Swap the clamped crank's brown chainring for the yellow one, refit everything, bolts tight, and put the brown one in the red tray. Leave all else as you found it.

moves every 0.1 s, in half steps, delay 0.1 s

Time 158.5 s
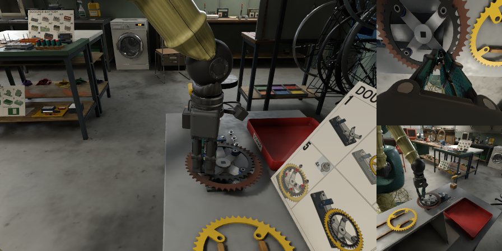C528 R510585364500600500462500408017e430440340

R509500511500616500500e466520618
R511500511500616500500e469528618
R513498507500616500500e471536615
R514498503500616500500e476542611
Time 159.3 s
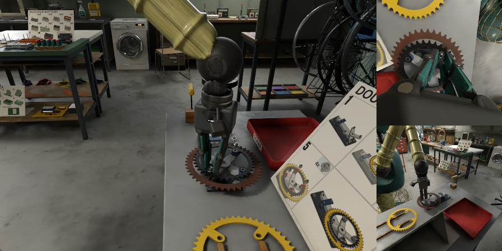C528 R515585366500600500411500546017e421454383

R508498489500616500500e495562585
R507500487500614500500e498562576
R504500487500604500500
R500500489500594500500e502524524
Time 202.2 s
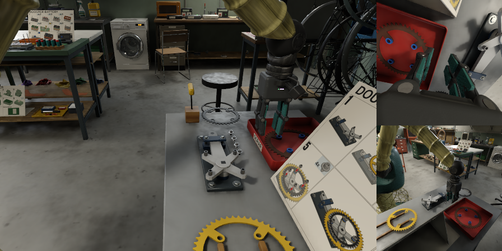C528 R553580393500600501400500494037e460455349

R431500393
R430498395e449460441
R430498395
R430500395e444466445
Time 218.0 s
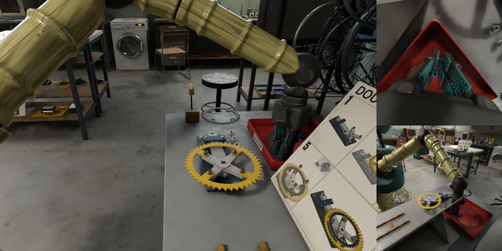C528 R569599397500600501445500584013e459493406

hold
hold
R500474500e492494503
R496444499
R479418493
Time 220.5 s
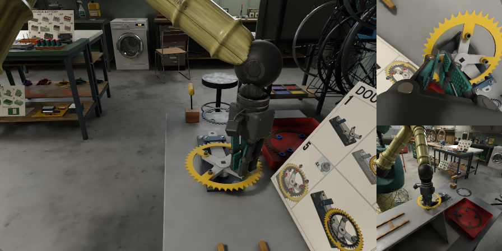C528 R532586364500600501445500584013e434469398

R500510500
R500510500
hold
R500500500
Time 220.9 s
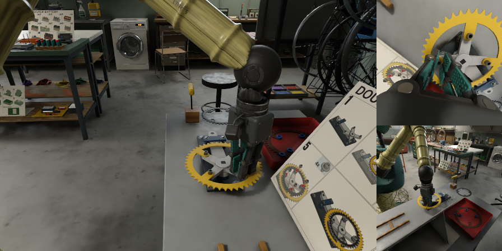C528 R532588364500600501445500584013e434469398

R500500500
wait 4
R499500501499500499512
R499498501
R500486500
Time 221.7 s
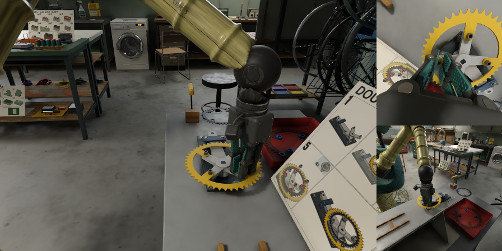C528 R532588364501600500445500584022e434469398

R501474501500500500505
R511468520
R526472542e500512514
R547486569e514528525
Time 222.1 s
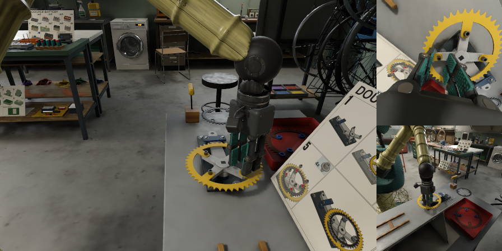C528 R534582367501600500445500584030e432469399

R564496589e529538528
R577500593e544544524
R587500585e557546516
R598502571e572548506
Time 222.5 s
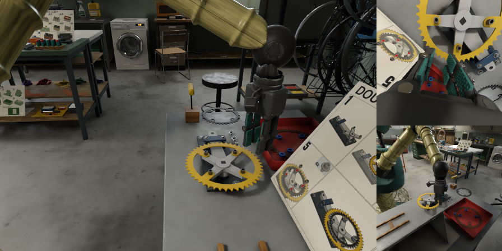C528 R549581385500600499445501584030e441479405

R602510558e579550499
R580540539e572552501
R551568522e557550505
R524568510501500499500e537536505
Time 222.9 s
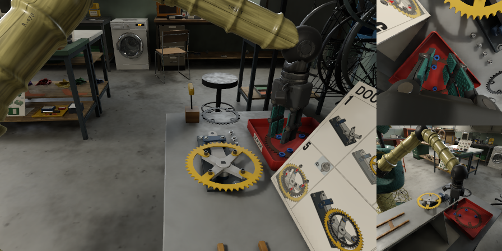C528 R568587396500600499445501584030e456490405

R506550503e518520504
R499526499e506508503
hold
hold
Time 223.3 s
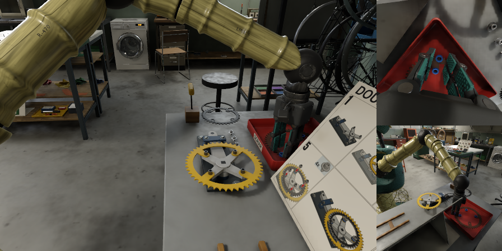C528 R570597397500600500445501584030e459493406

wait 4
R499498499
hold
hold
hold
R497510500500500500503
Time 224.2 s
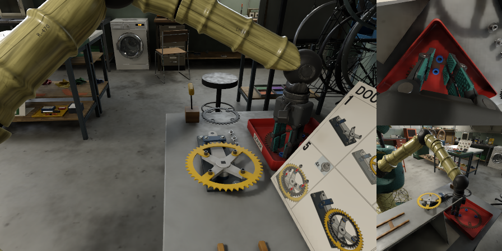C528 R570597397500600500445501584030e458493406

R497520500
R499518501500500500495
R499506501
hold
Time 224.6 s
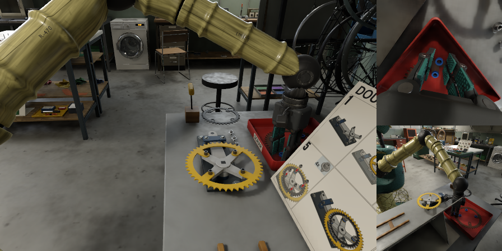C528 R570600397500600500445500584028e459494406

R497498500500500500484
R500498500
hold
hold
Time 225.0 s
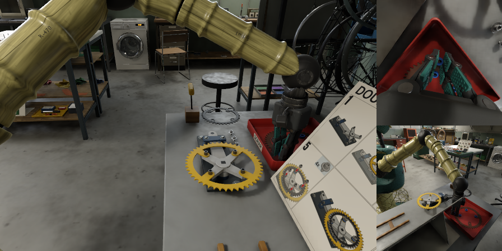C528 R569600397500600500445500584013e459494406

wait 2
R499472501
R496442499e482478496
R479416490e465460493
R456410479e446446489
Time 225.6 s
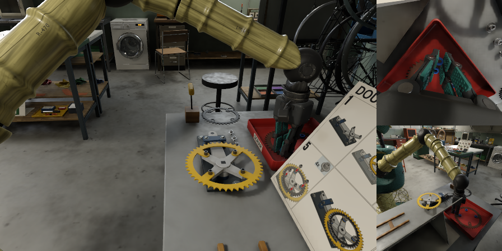C528 R569592397500600500445500584013e455489405

R423438461e428442494
R399478443e419446496
R395498427e426448492
R400500413e438452484
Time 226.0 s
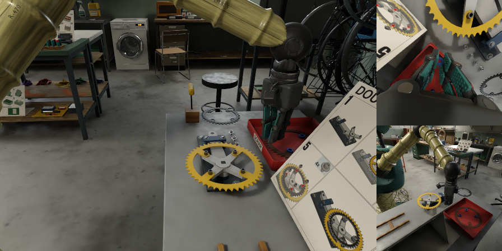C528 R551581387501600500445500584013e439476403

R416500403e453456476
R431502404e471464472
R454512430e489478480
R473522459e503492491
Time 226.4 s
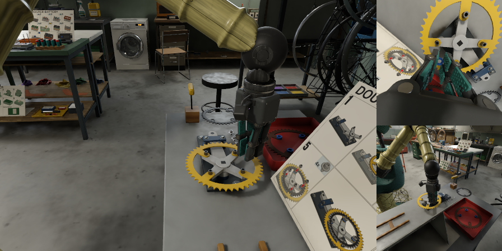C528 R536581369501600501445500584013e432469399

R487518485e506502500
R497508497e503504503
Re500502503
hold
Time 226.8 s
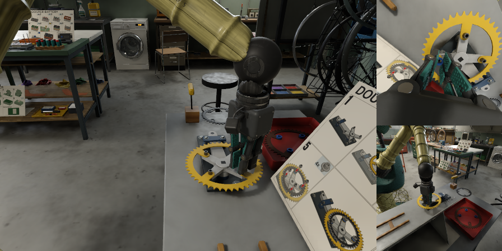C528 R532585364500600500445500584013e432468398

hold
hold
R500502500
R501506499
R500508500
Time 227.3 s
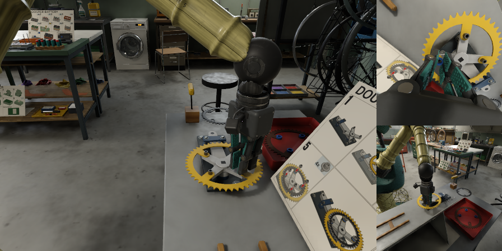C528 R532585364500600500445500584013e433468398

R500508500
R500508500
R500510500
R500510500
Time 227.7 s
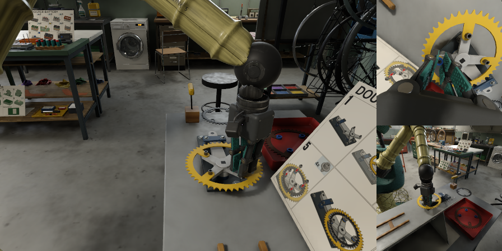C528 R533587364500600500445500584013e434469398

R500506500
R500498500
hold
hold
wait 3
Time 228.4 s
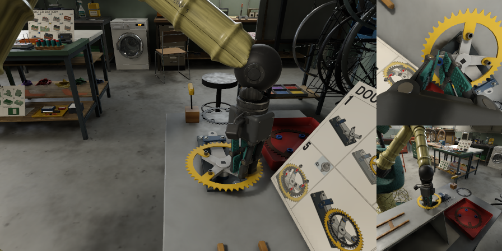C528 R533588364500600500445500584013e434469397

R497500500500500500512
hold
hold
R500498500
R500494500
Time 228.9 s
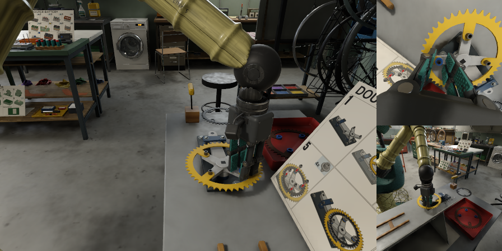C528 R532588364500600500445500584026e434469397

R499482499
R503474506500496500505
R519472527500488500500
R540478553500478500500e510506501
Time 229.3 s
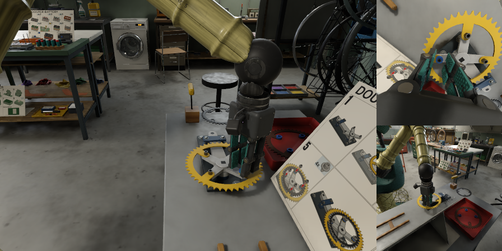C528 R533584365500600500443500582030e433467397

R562490580500466500500e527518507
R574498598500458500500e544524507
R579500605500454500500e550526504
R580500604501454499500e555530501
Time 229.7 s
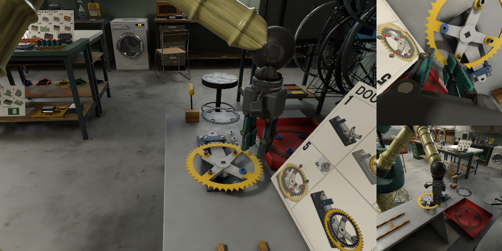C528 R545582380500600499426500567031e438471398

R587498600501454499500e564536498
R593498594503454500500e576542494
R603500587503452500500e585548488
R608502581501452499500e593558485
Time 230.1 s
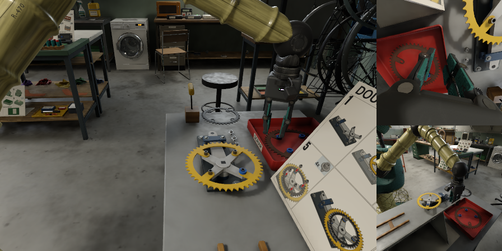C528 R564581402499600499407500538031e453479398

R608502578503454497500e596568482
R602512573503458497500e593578482
R580544556503466497500e581580489
R554570536503478497500e559572499
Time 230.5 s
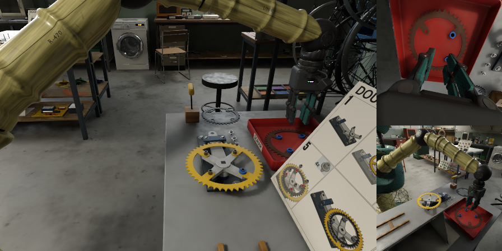C528 R589583421500600499400500501031e477499394

R524568518501490499500
R506548506
R499522501
hold
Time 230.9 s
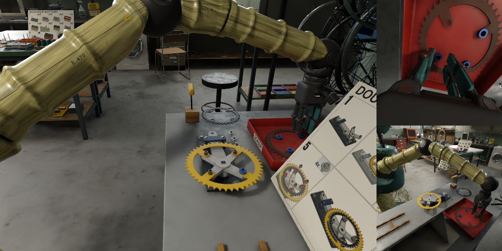C528 R595596424499600499400499494031e482507395

R497500500501500499500
hold
hold
R503508497500500500503
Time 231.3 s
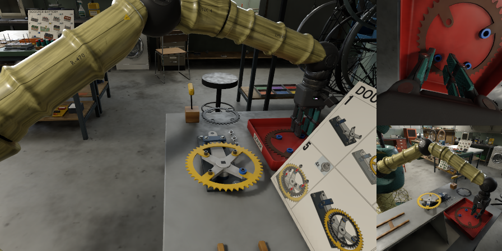C528 R594597424500600500400500494031e482506395

R507520496
R506516497500500500495
hold
R497496500
